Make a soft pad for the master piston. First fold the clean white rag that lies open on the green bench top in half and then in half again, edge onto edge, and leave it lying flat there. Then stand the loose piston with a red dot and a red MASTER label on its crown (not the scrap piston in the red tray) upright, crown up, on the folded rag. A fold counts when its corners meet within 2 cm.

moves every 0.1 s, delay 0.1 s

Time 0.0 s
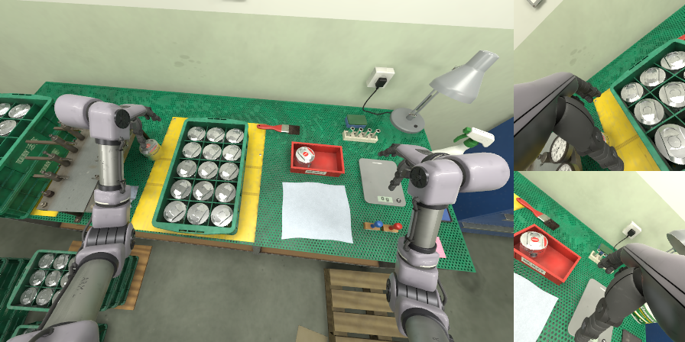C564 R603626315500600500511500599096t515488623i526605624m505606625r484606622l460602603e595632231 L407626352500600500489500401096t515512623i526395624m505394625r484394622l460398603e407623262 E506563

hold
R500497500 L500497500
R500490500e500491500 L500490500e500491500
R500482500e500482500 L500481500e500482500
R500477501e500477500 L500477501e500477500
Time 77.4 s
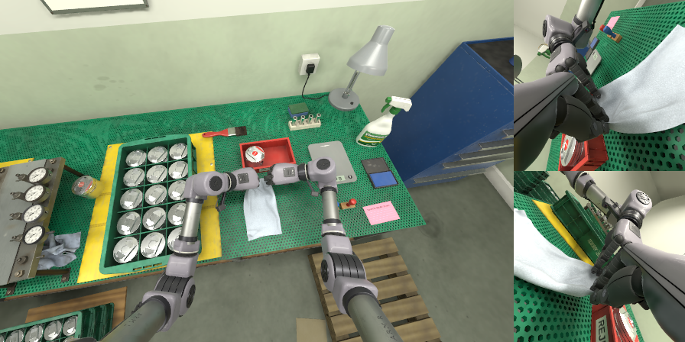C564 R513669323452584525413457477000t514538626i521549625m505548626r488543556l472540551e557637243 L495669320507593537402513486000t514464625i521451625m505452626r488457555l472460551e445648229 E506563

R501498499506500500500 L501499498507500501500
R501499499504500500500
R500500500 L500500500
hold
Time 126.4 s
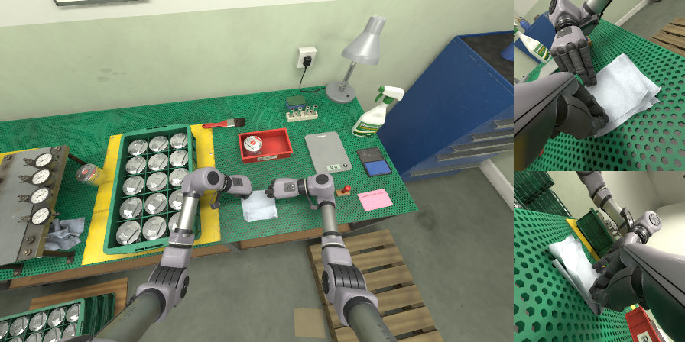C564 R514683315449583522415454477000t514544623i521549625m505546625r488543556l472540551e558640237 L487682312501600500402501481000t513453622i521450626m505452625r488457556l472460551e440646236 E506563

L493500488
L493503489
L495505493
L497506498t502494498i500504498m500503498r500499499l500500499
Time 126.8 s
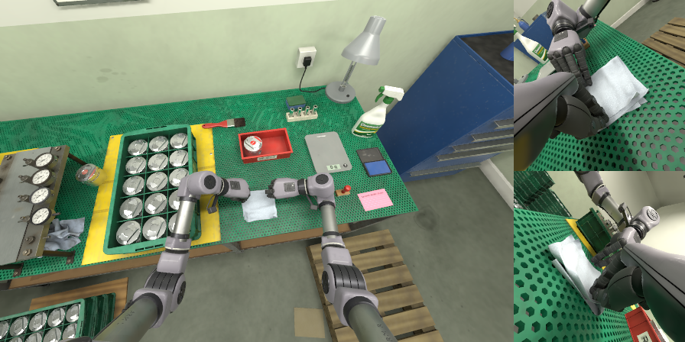C564 R514683315449583522415454477000t514544623i521549625m505546625r488543556l472540551e558640237 L485681307501600500402501481000t513453622i521450626m505452625r488457556l472460551e438647232 E506563

L499506500t502497499i500503499m500501499r500499498l500499498
L500504500t501499499i500502499m500500499
Lt504474486i498519492m500515491r500501500l500499500
Lt506466480i498523489m500520488r500500501l500500501
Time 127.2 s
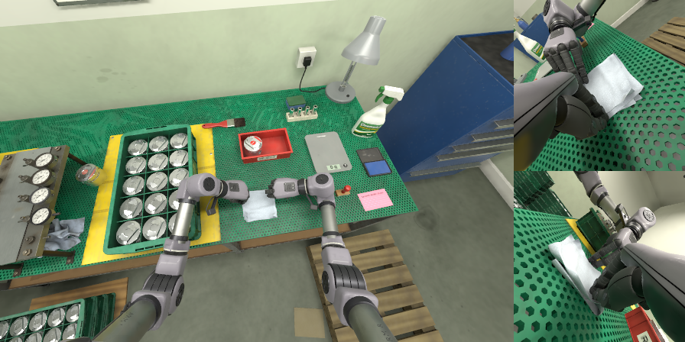C564 R514683315449583522415454477000t514544623i521549625m505546625r488543556l472540551e558640237 L484684307501600500402501481000t514455623i521448626m505450626r488456554l472459550e437647231 E506563

Lr500500501l500501501
Li498522489
Lt507468481i498523489m500518488
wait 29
R500500501 L500500501
R499500503 L499500503
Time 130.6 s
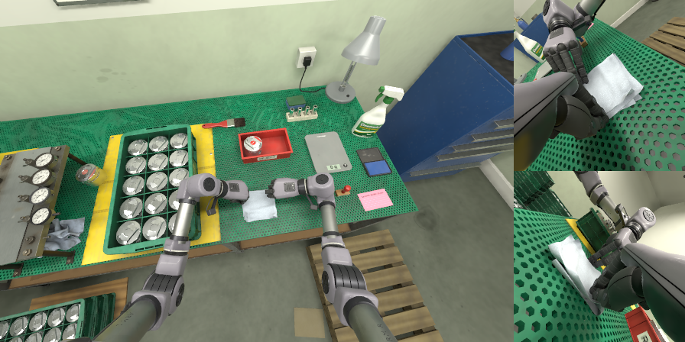C564 R514683315449583522415454477000t514544623i521549625m505546625r488543556l472540551e558640237 L484684307501600500402501481000t513453622i521451625m505452625r488457555l472460550e437647231 E506563

R498500505 L498500506
R498500507 L497500508
R498500508 L498500508
R498500508 L498500508
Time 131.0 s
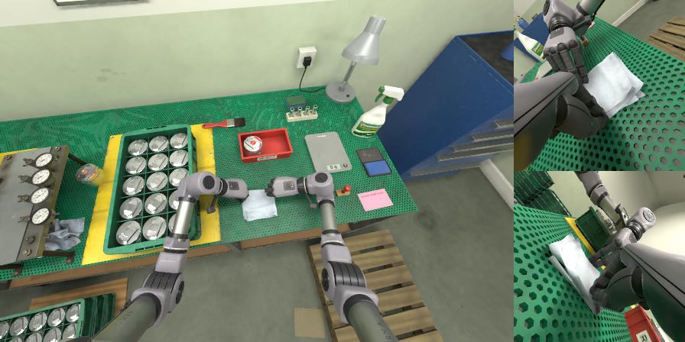C564 R513683316449583522415454477000t514544623i521549625m505546625r488543556l472540551e558639239 L483684309501600500402501481000t513453622i521451625m505452625r488457555l472460550e436647233 E506563

R498500507 L498500507
R498500505 L498500506
hold
L500500501
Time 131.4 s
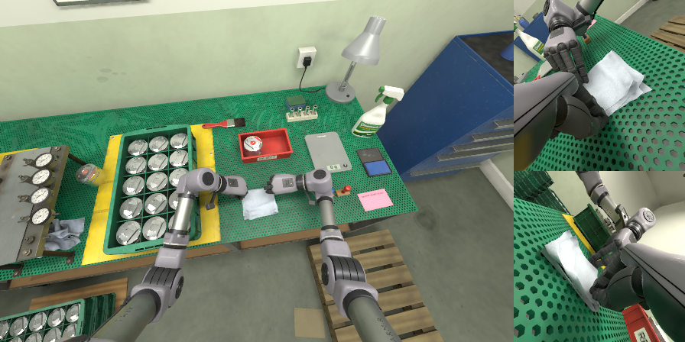C564 R513683319449583522415454476000t514544623i521549625m505546625r488543556l472540551e557638242 L482684312501600500402501481000t513453622i521451625m505452625r488457555l472460550e436646236 E506563

hold
hold
hold
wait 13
L500494499
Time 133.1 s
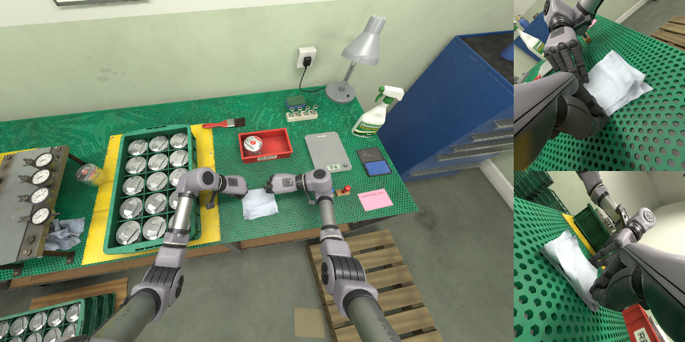C564 R512683319449583522415454477000t514544623i521549625m505546625r488543556l472540551e557638242 L482684312501600500402501481000t513453622i521451625m505452625r488457555l472460550e436646236 E506563

L501487497
L505484492502500500500
L510486485504500501500
R501500500 L517491477507500501500
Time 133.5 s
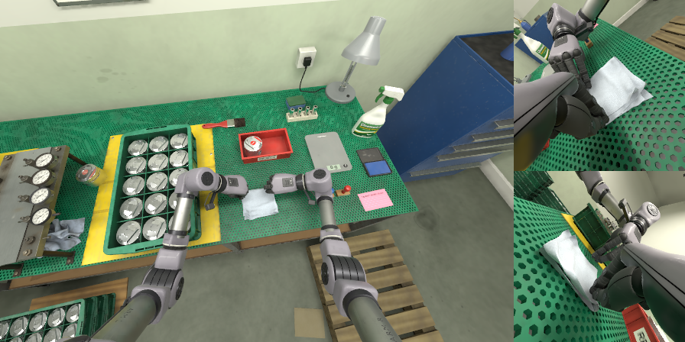C564 R512683319449583522415454477000t514544623i521549625m505546625r488543556l472540551e557638242 L484679310501600502402501481000t513453622i521451625m505452625r488457555l472460550e436646235 E506563

L522495472509500501500t503493498i500505498m500503498r500500501l500500501
L523498470510500501500t502496498i500503498m500501498r500499499l500499499
L522499471510500501500t501498499i500502499m500500499r500499498l500499498
L518508476507500501500t501497498
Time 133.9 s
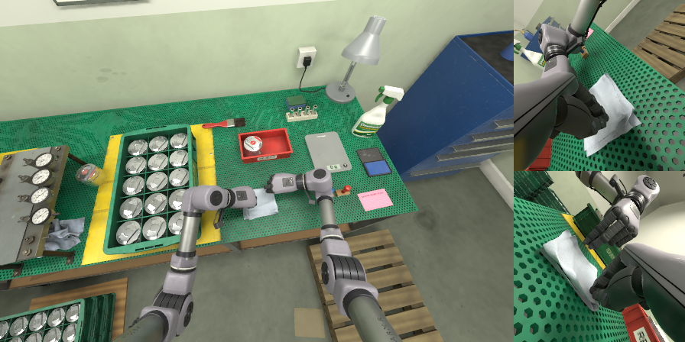C564 R513683320449583522415454476000t514544623i521549625m505546625r488543556l472540551e558637242 L492677299499599515402502481000t514454623i521448626m505450626r488456555l472459550e444650220 E506563

L513516483504500500500t500499499i500503499m500501499r500499498l500499498
L507516491t500502500i500502500m500501500r500500501l500500501
L503512497t500502500m500500501r500501503l500502503
L500507500t501501500i500503499m500503500r500502504l501502505
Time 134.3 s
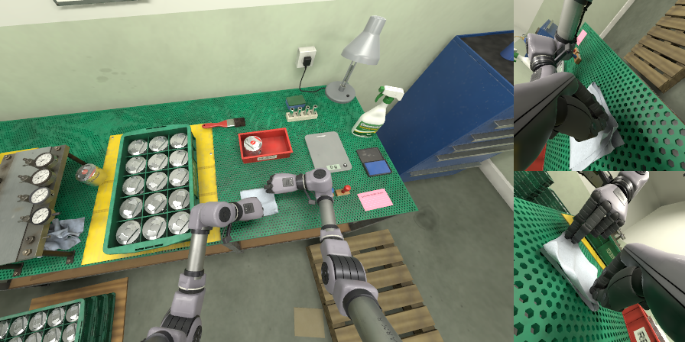C564 R513683319449583522415454477000t514544623i521549625m505546625r488543556l472540551e557637242 L497682293499598521402503481000t514455622i521447626m505449626r488456554l472459549e452650208 E506563

L500504500t502487495i499512496m500509496r500502505
Lt504473486i498519491m500516490r500501503
Lt506466481i498523489m500518488r500499500l500500499
Lr500499498
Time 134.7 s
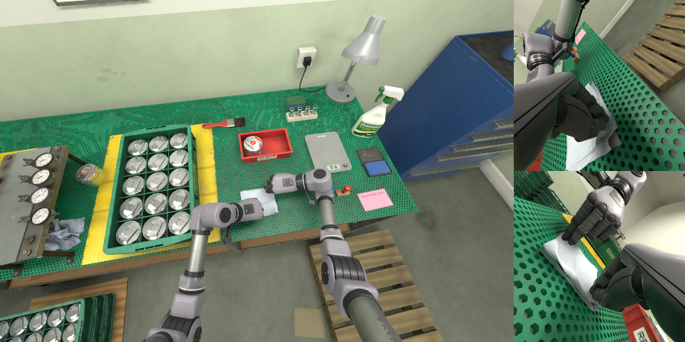C564 R513683319449583522415454477000t514544623i521549625m505546625r488543556l472540551e557637242 L497683293499598521402503481000t514454622i521450626m505452625r488458559l472461553e452650207 E506563

Ll500499498
Lr500500498
Lt507468482i498523489m500518488
hold
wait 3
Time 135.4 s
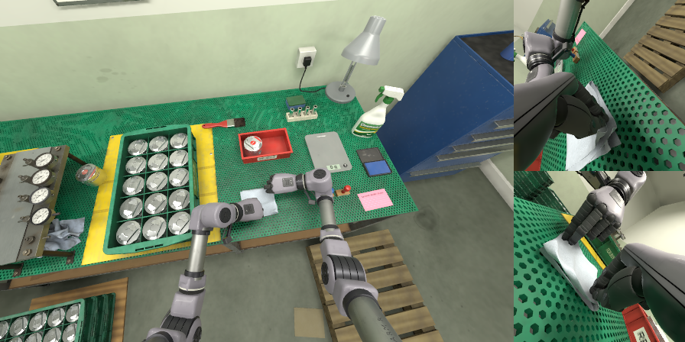C564 R513683319449583522415454477000t514544623i521549625m505546625r488543556l472540551e557637242 L497683293499598521402503481000t513453622i521449626m505452625r488457556l472460551e452650207 E506563

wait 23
R500500499 L499500500
L498500501
R500500498 L496501501
R500500498 L495501501
R500500498 L494500501
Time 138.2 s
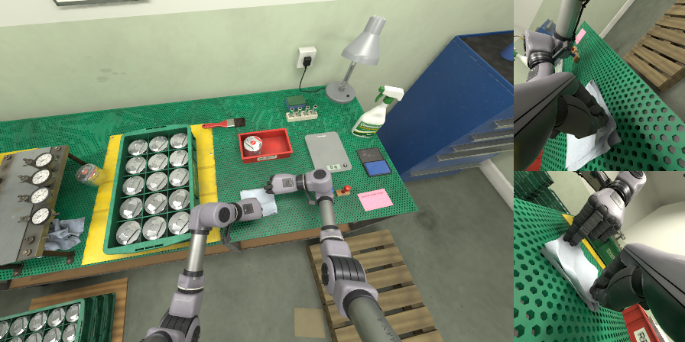C564 R513683319449583522414454477000t514544623i521549625m505546625r488543556l472540551e557638242 L496683293499598521402503481000t513453622i521449626m505452625r488457556l472460551e451650207 E506563

R499500497 L494500500
L495500500
L497501500
R500500499
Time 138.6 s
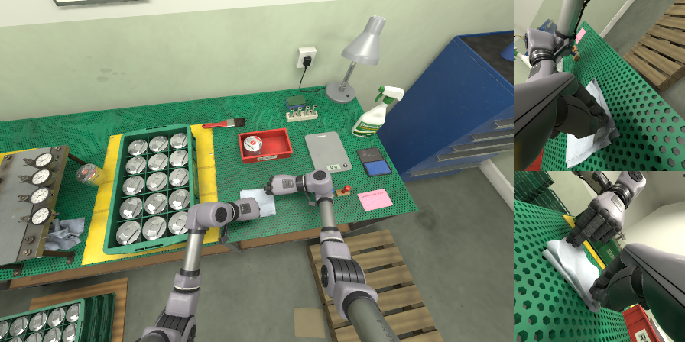C564 R513683318449583522414454477000t514544623i521549625m505546625r488543556l472540551e557638241 L494683293499598521402503481000t513453622i521449626m505452625r488457556l472460551e448650208 E506563

hold
hold
hold
L499500500498500500500
L498499499497500500500
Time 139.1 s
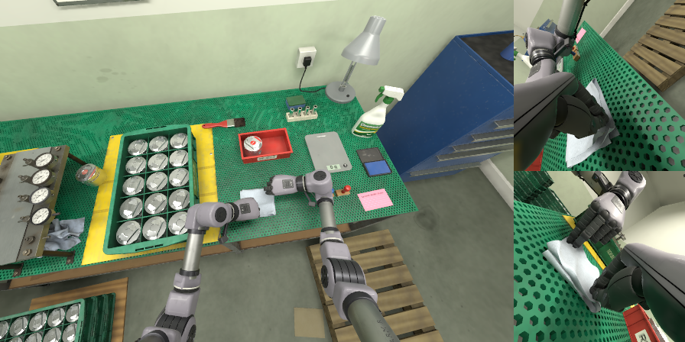C564 R513683318449583522415454477000t514544623i521549625m505546625r488543556l472540551e557639240 L494683294499598521402503481000t513453622i521449626m505452625r488457556l472460551e448650208 E506563

L496499498497500500500
L493499497
L491500496
L489501497
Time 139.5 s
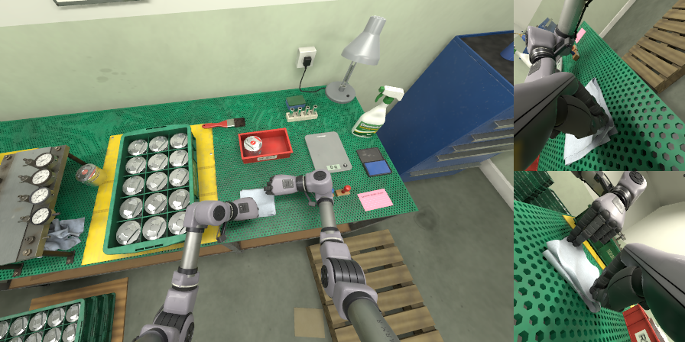C564 R513683318449583522415454477000t514544623i521549625m505546625r488543556l472540551e557639240 L492683293499599517402502481000t513453622i521450626m505452625r488457556l472460551e446650209 E506563

L489501498
L489500499
L492500499
L495500499499500500500
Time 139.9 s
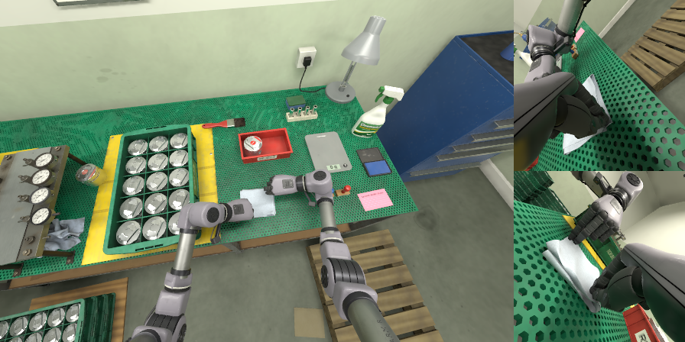C564 R513683318449583522415454477000t514544623i521549625m505546625r488543556l472540551e557639240 L488683292499599517402502481000t513453622i521450626m505452625r488457556l472460551e441650208 E506563

L499500501493500500500
L501499504485500499500
L501498506481500499500
L500498505482500500500
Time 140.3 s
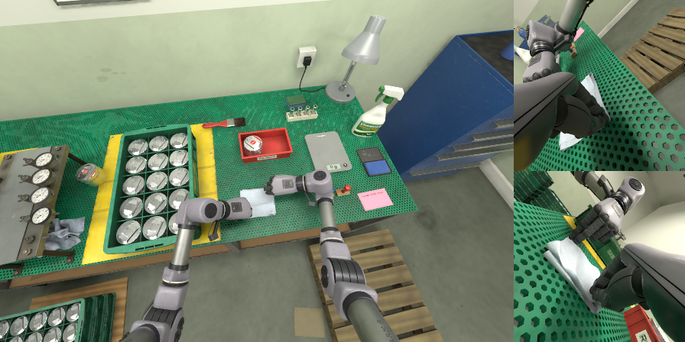C564 R513683318449583522414454477000t514544623i521549625m505546625r488543556l472540551e557638240 L487683292500600507402501481000t513453622i521450626m505452625r488457556l472460551e439650214 E506563

L500499500488500500500
L501500497
L501500495
L500500495
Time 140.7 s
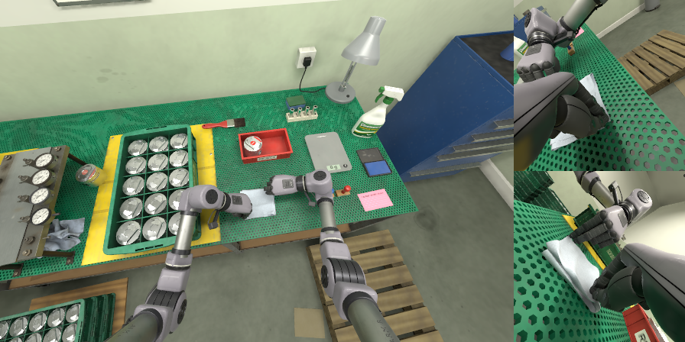C564 R513683318449583522414454477000t514544623i521549625m505546625r488543556l472540551e557639240 L487683291500599489402498481000t513453622i521450626m505452625r488457556l472460551e439649221 E506563

L500500496
L500500497
L499496499
L498493502
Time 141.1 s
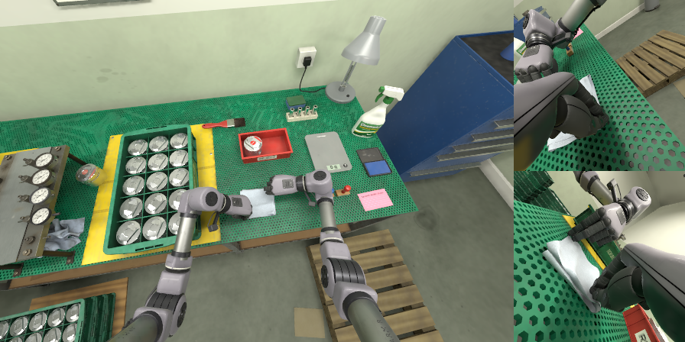C564 R512683318449583522415454477000t514544623i521549625m505546625r488543556l472540551e557639240 L487683290500599490402498481000t513453622i521450626m505452625r488457556l472460551e440650220 E506563

L492493513503500500500
L487495522505500499500
L488498520504500499500
L493499512
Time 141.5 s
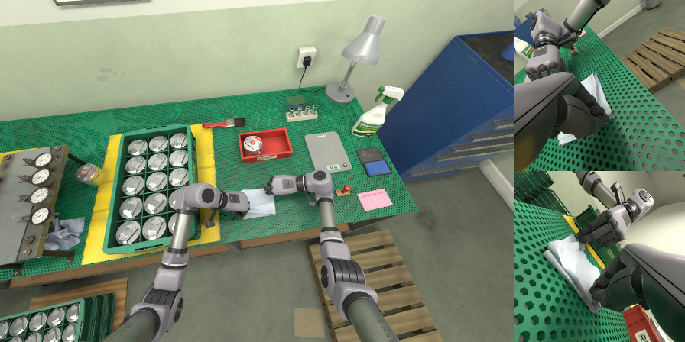C564 R513683318449583522414454477000t514544623i521549625m505546625r488543556l472540551e557639240 L484680295501600493402499481000t513453622i521450626m505452625r488457556l472460551e436649223 E506563

L498500504
hold
hold
Lt502501500i500502499m500499499r500500501l500501501
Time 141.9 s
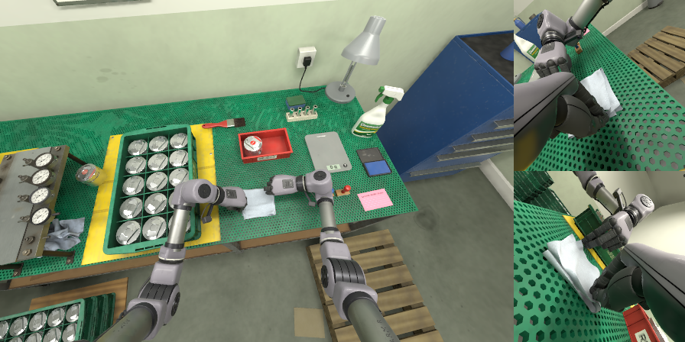C564 R513683318449583522415454477000t514544623i521549625m505546625r488543556l472540551e557639240 L482680298501600494402500481000t513453622i521450626m505452625r488457556l472460551e434648226 E506563

Lt501503501i500501500m500498500r500501502l500501502
Lt501502500r500501504l500501503
Lt500496498i500506498m500503499r500500499l500500499
Lt500501500i500503499m500501500r500499499l500500499
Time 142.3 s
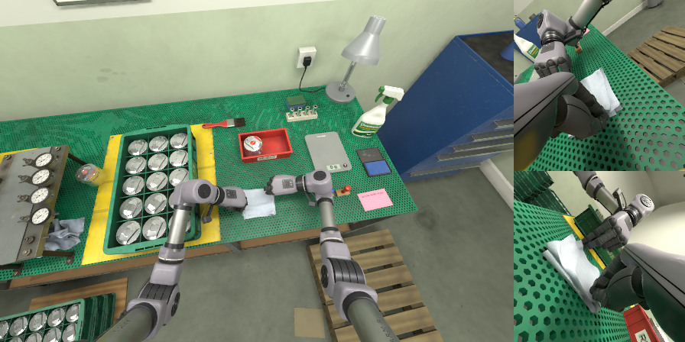C564 R513683318449583522415454477000t514544623i521549625m505546625r488543556l472540551e557639240 L482680298501600494402500481000t514454623i521447627m505449626r488458559l472461553e434648226 E506563

R500499500 L499499500t500501500r500500499l500500499
R500495500 L496495497501500500500m500500499r500501502l500500502
R500491500 L494491494504500500500t500501499i500502499l500501502
R497488498 L498494490509500501500r500501502
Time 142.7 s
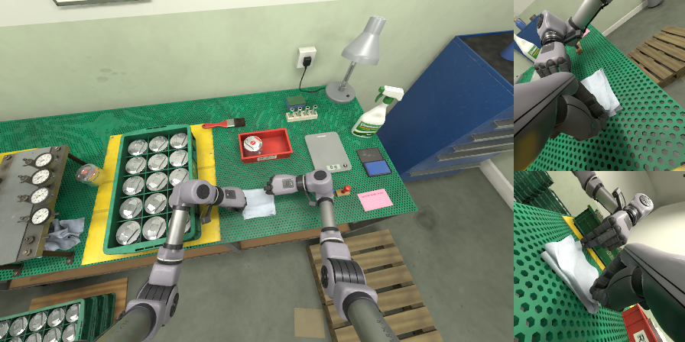C564 R513681318449583522414454476000t514544623i521549625m505546625r488543556l472540551e557639240 L481679297501600496402500481000t514455622i521447626m505450626r488458558l472461553e434648225 E506563

R493488495 L503498487513500501500
R487491490 L506500485515500501500t500501500m500500501r500500501l500500501
R483495488 L506499485517501500500t500501500
R480498487t504521491i499489495m500493494r500499501l500500501 L505500488518501501500m500499500
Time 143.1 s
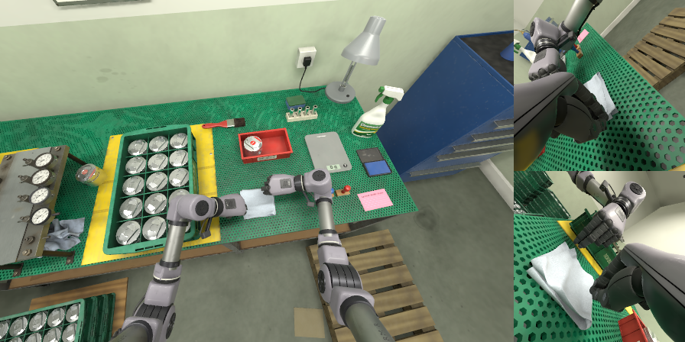C564 R509677315449583522414454477000t514544623i521549625m505546625r488543556l472540551e555640237 L482677293500599515402502481000t514456621i521447626m505450626r488459560l473461554e433650214 E506563

R479499488r500499502l500500502 L506502491518500501500
R479501488t504520491i499489495r500500501l500501500 L508503494518500501500i500501500m500499500
R480503489t502510495i499494497m500496497r500501498l500501498 L508505497517500502500
R484509490t502509496i500494497m500497498l500501498 L508510500515500502500
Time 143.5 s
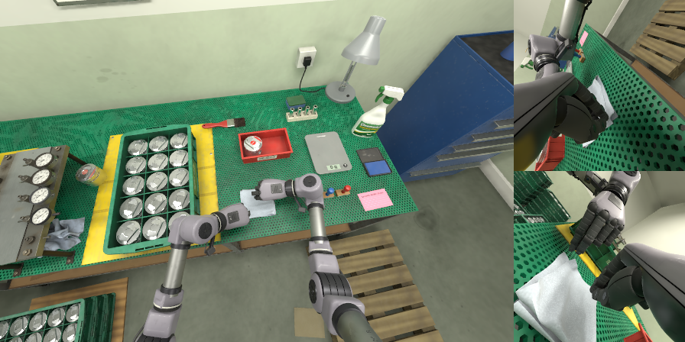C564 R500677310449583522414454477000t514545623i521551626m505549625r488543557l472540551e549643232 L485678290498592540402506483000t514456621i521447626m505449626r488459560l473461555e437649198 E506563

R489513492t501505497i500496498m500498499l500501498 L508514501512501501500
R494513495t501500500i500499500m500501501r500501499 L505513501507501501500
R498509499t500499500i500499500r500499502l500499502 L501509500503500500500t501493498i499509497m500507498r500500501
R499505501r500498503l500498503 L500505501t503479491i499517493m500514493r500499500
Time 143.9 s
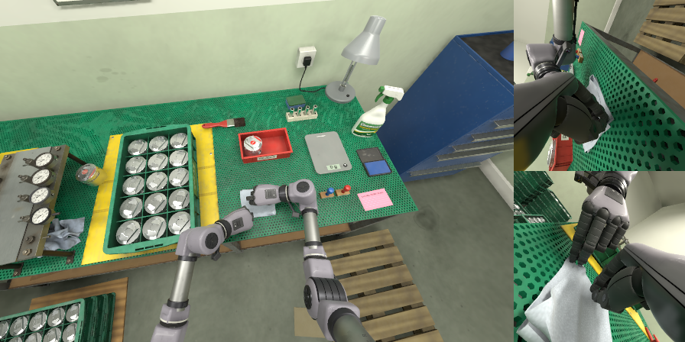C564 R496682307449583522414454477000t514543623i521552626m505550625r488544555l472541549e546644229 L487682291497585553401506484000t514456621i521447626m505449626r488459560l473461555e442648189 E506563

R500502501r500498504l501498504 L500503500t506467482i498523489m500519488r500499498l500500499
Rt500501499r500499503l500499503 Li498522489m500518488l500499498
Rt502516493i499488495m500489495r500499503 Li498522489r500499497
Rt505529485i498481492m500483491r500500501 Lt506469482r500499497l500499498
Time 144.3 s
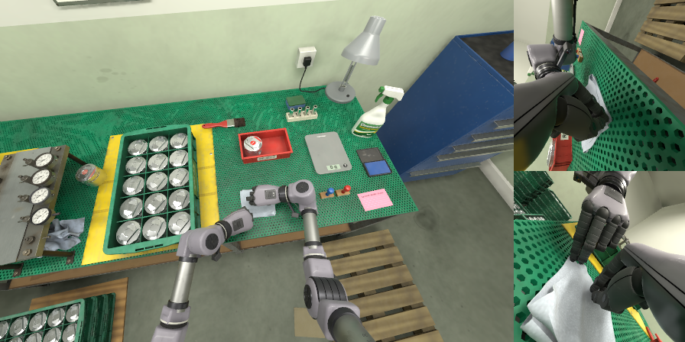C564 R496683307449583522415454477000t514542623i521552626m505550626r488542559l473539553e546644229 L488683291497585553402507484000t514453621i521449626m505452625r488458559l473461553e442648188 E506563

Rt506534480i498478489m500481488r500501499l500500499 Ll500499498
Rt506533481r500501498l500501498 Li498523489
R500500499r500501497 Lt507469482m500518488
R501500498t505528485i499485492m500488491l500501498
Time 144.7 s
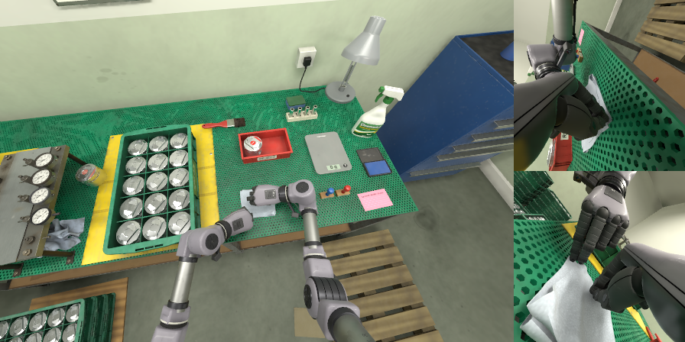C564 R496683307449583522415454477000t513545622i521549625m505547625r488542558l472540552e546644229 L487683291497585553402507484000t514453622i521449626m505452625r488457556l472460551e442648188 E506563

R502500497t504520490i499489495m500492494r500501498l500501498 Lt507468482
R502500497t502512494i499494497m500496497r500501498
R502500497t501502498i500497499m500500499r500501498l500501498
R501500497t500496500i500500501m500502501r500501498
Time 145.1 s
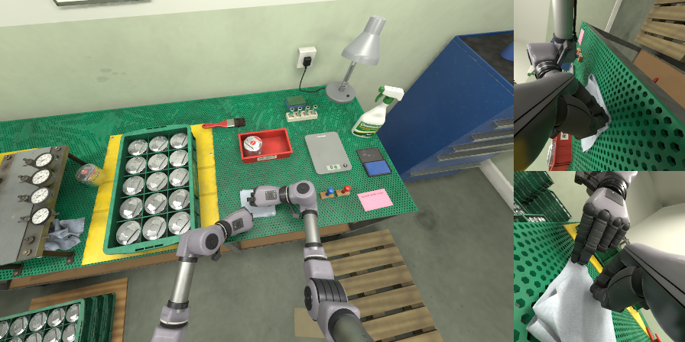C564 R496683306449583522414454477000t514546622i521552626m505549625r488543555l472541550e546644228 L487683291497585553402507484000t514453622i521449626m505452625r488457556l472460551e442648188 E506563

R501500498r500499501l500499501
Rm500501501r500498503l500498503
Rr500498504l501498504
Rr500499504
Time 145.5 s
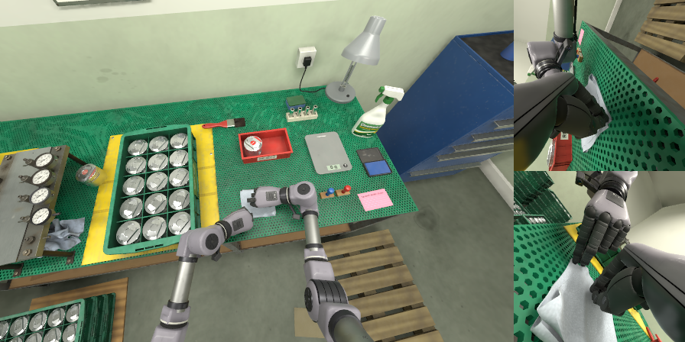C564 R497683306449583522415454477000t514542622i521551626m505551626r488542556l472540551e546645227 L487683291497585553402507484000t513453622i521449626m505452625r488457556l472460551e442648188 E506563

Rl500499502
hold
Rm500499500r500500501l500500501
hold
Rt501501500m500499499
hold
Ri500499500
hold
Rt500502500m500499500
hold
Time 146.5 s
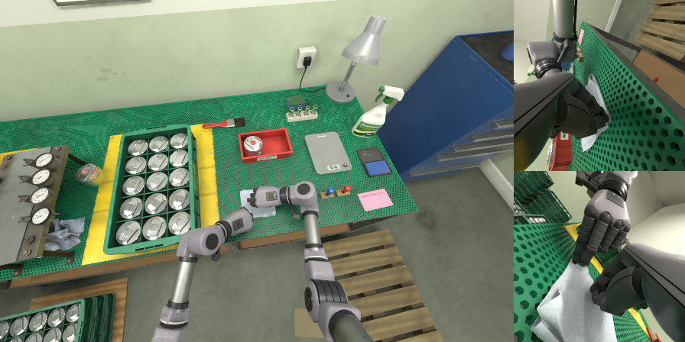C564 R497683306449583522415454477000t514542622i521551626m505551626r488542560l473539554e546645227 L487683291497585553402507484000t514453622i521449626m505452625r488457556l472460551e442648188 E506563

hold
Rm500498499
hold
Rt501502500
hold
Rm500498499
hold
hold
Ri500498499
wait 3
